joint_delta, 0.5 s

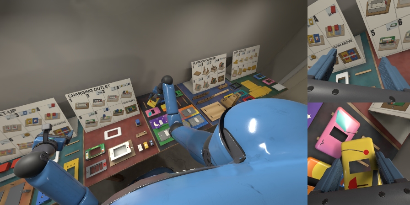R joints 14 27 96 23 -113 41, 600 -259 102, 22 32 -92, 64 67 38, 69. L joints 20 0 144 12 -88 134, 502 321 220, 83 8 -55, -25 -82 -51, 86. Torso joints 607. Base. Camera 100 -32 728, 59 -26 -77, -41 -91 0

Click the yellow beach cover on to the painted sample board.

R472377700319522081487 B500500500
